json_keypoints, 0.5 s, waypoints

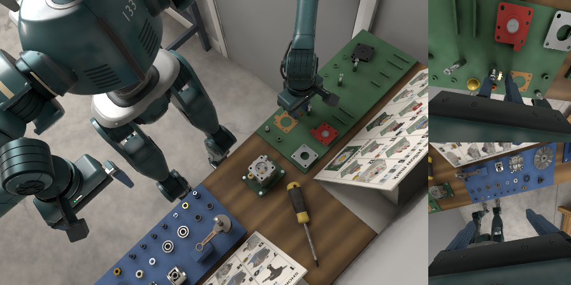R 348 -229 298, 0 0 -100, 0 -100 0, 110. L 388 265 24, 0 0 -100, -7 -100 0, 26. Base. Camera 692 -94 888, -42 14 -89, 66 72 -20
{"right": {"points": [347.8, -229.5, 417.9, 347.9, -164.4, 297.9, 347.8, -294.4, 297.8]}, "left": {"points": [387.6, 265.5, 143.8, 385.8, 242.7, 23.8, 389.2, 288.3, 23.8]}, "base": [0.0, 0.0, 0.000]}

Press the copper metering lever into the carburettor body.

{"left": {"points": [387.6, 265.5, 144.2, 386.8, 255.5, 24.2, 388.3, 275.4, 24.2]}, "base": [-0.1, 0.1, 0.000]}
